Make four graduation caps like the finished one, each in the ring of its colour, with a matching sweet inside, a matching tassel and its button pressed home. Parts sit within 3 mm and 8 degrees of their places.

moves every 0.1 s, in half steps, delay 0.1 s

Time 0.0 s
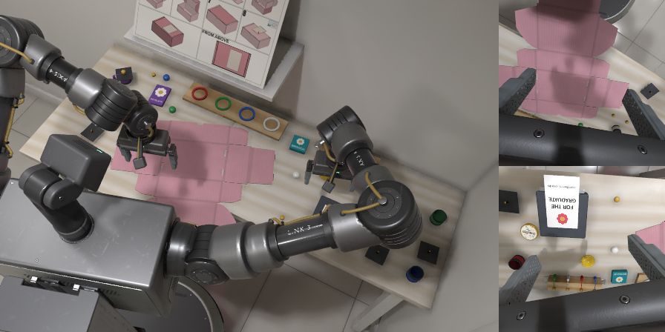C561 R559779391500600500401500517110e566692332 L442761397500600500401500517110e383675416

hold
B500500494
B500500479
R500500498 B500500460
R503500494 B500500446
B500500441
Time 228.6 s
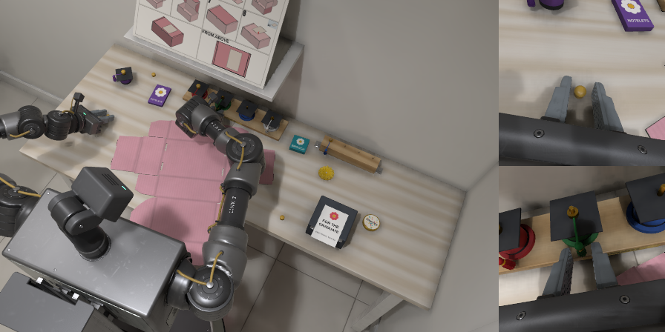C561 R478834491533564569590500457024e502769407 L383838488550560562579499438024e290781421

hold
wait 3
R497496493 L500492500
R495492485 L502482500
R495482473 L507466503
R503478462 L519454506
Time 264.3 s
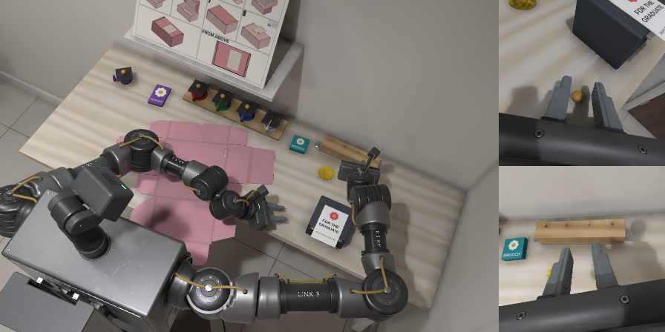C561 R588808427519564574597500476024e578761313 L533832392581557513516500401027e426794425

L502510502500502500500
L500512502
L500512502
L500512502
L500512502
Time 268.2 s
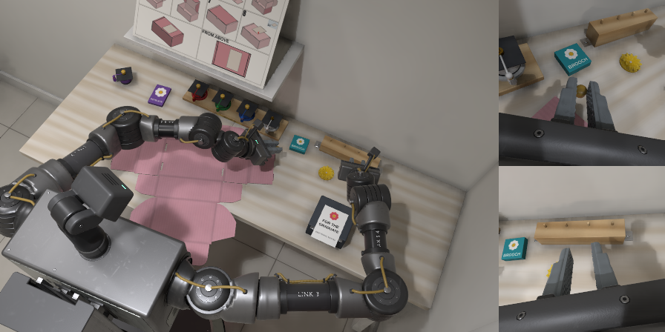C561 R588808427519564574597500476024e578761313 L529819450573557538546500411014e415782439

L489490590500484500500
L492498586500486500500
L492506582500488500500
L494512572502490498500
L497512557502492498500
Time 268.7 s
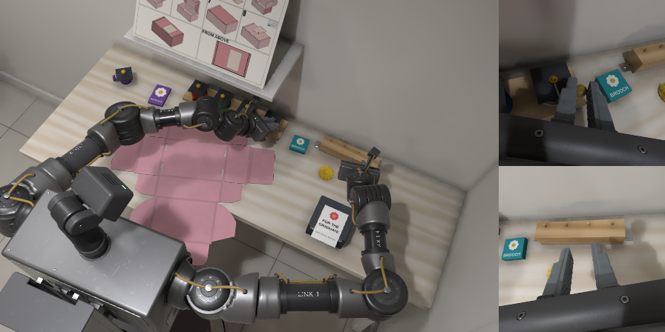C561 R588808427519564574597500476024e578761313 L527818470568558546556500417014e416779439

L497512536
L498508520
L500504510
hold
hold
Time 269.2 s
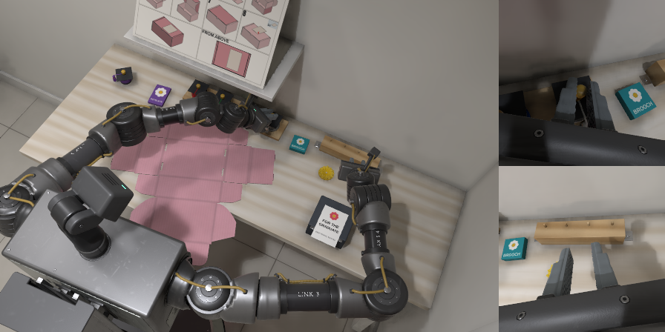C561 R588808427519564574597500476024e578761313 L527821480566557548559500419014e417779438

hold
L498500500
L496504499498500500500
L496506499
L498506498
hold
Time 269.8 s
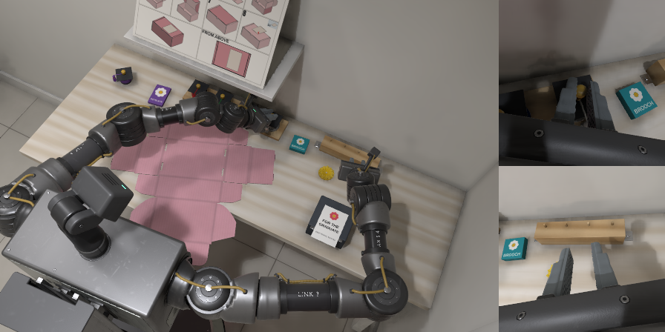C561 R588808427519564574597500476024e578761313 L526822479567557548559499419014e416780438

hold
L500502500
hold
L500502500
hold
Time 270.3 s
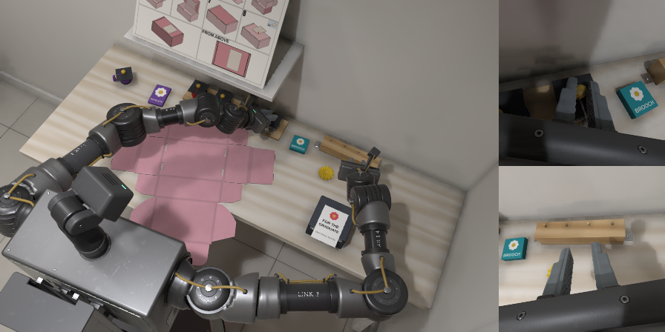C561 R588808427519564574597500476024e578761313 L527822479567557548559499419014e417780438

L498502498
L498502500
L500504500
hold
L500504500
hold
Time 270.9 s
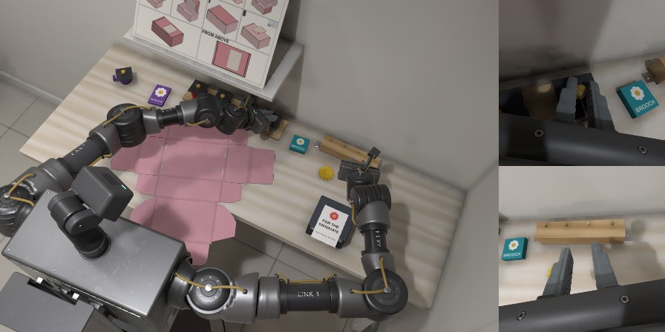C561 R588808427519564574597500476024e578761313 L527823479567557548559499419014e417781438

L500504500
hold
hold
hold
L500502500
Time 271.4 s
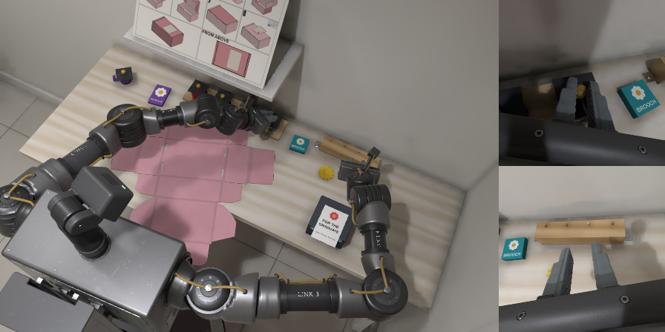C561 R588808427519564574597500476024e578761313 L527824479567557548559500419014e417781438

L500502500
L500504500
L502506502
L502508502
L502510502
L500510502500500502500
hold
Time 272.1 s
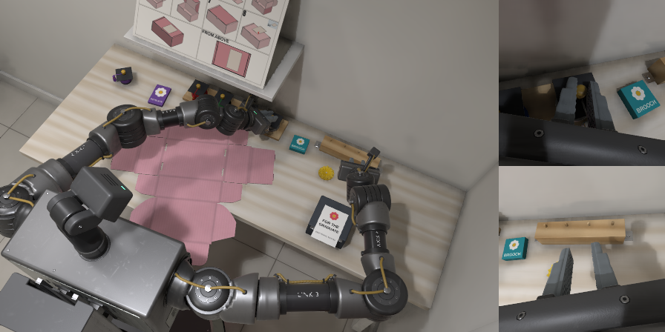C561 R588808426519564574597500476024e578761313 L527824479567556548559499419014e417781438

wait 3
L500508500
L500504500
L498502500
L498498500
hold
L498496500
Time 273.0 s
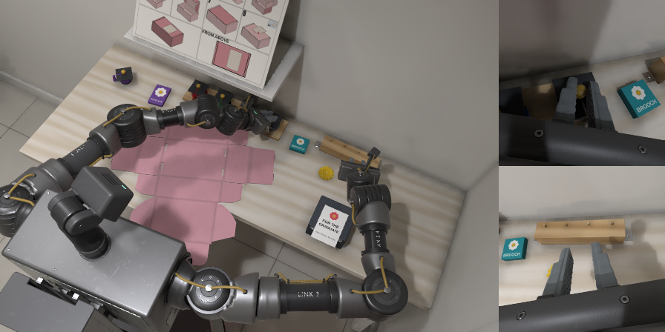C561 R588808427519564574597500476024e578761313 L527824479566557548559500419014e417781438

L498496500
hold
hold
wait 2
L500500502
hold
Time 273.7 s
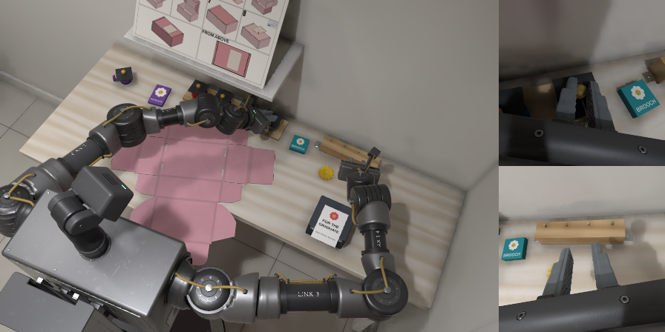C561 R588808427519564574597500476024e578761313 L526823479566557548559500419014e417781438

hold
L500502500
hold
L498504500
hold
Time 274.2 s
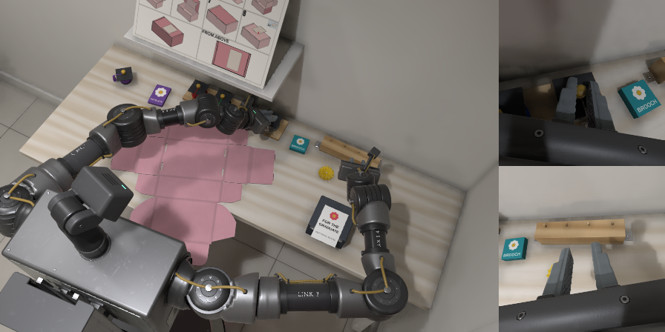C561 R588808427519564574597500476024e578761313 L526824480566557548559500419014e417781438

hold
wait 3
L500502500500500500514
hold
hold
hold
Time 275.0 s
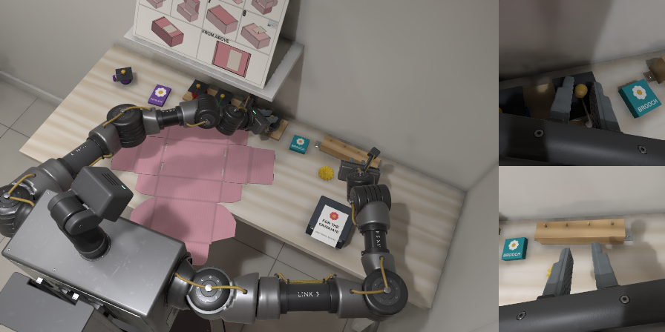C561 R588808427519564574597500476024e578761313 L526824480566557548559500419028e416781438

hold
hold
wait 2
L500492500
R500498500500500500509 L498486500
L491476494
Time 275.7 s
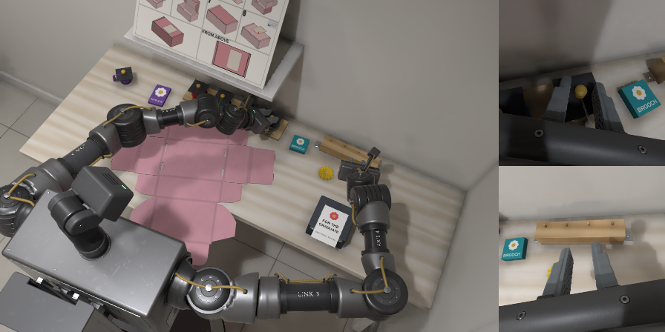C561 R588808427519565574597500476024e578761313 L526823480566557548559500419028e417781438

R500498500500500500519 L482472488
R498500500 L463474479
R498500500500500500509 L446480471500500500505
L435486469500498500500e437518531
R500498500500500500510 L430488472500496500518
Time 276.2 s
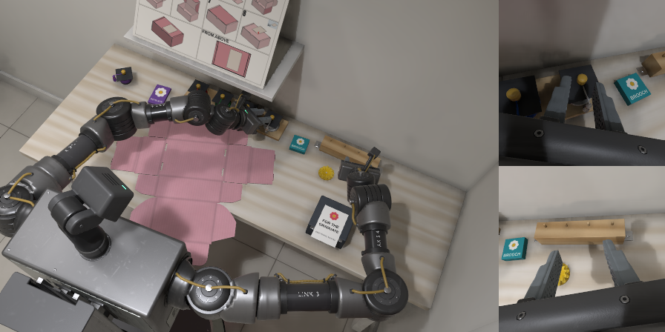C561 R588808427518565574597500476052e578761313 L518817475566557548559500419032e409780443

R500500500 L429490478500492498500
R500500500500500500509 L429490486503486496514
L428492492505482497500
R498500500500500500509 L428494494505478497514
L425492498505476495500
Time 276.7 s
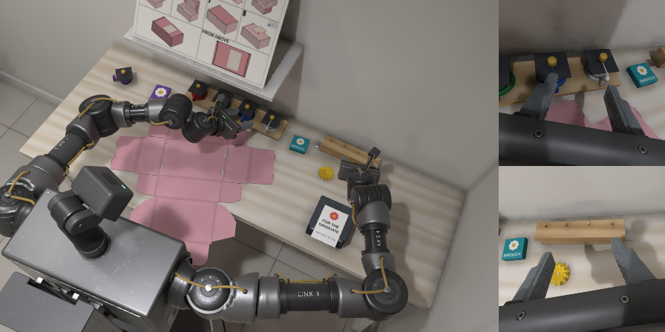C561 R588808427518565574597500476081e578760313 L498814470561553558569500427073e393786449

R500500500500500500510 L425494500505476495514
L436494502505478495500
R500498500500500500509 L449496502503482496514
L467498502502488498500
R500500500 L481500502502492500500
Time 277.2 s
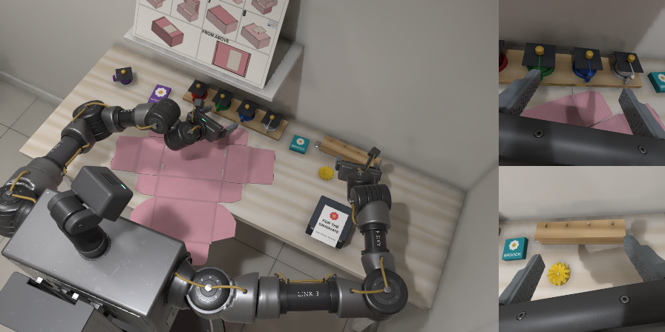C561 R588808427518565574597500476100e578760313 L483813470553549569580499439100e388793449

L491500502
hold
hold
hold
hold
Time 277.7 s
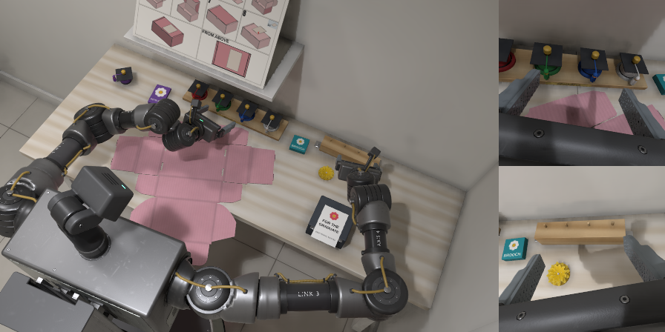C561 R588808427518565574597500476100e578760313 L482813471552549570581500441100e389793448

hold
hold
hold
hold
hold
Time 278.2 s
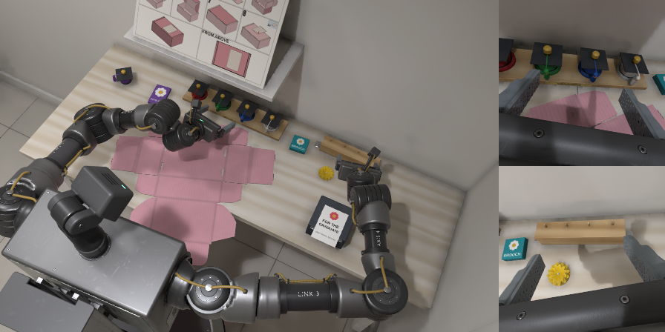C561 R588808427518565574597500476100e578760313 L482813471552549570581500441100e389793448

done
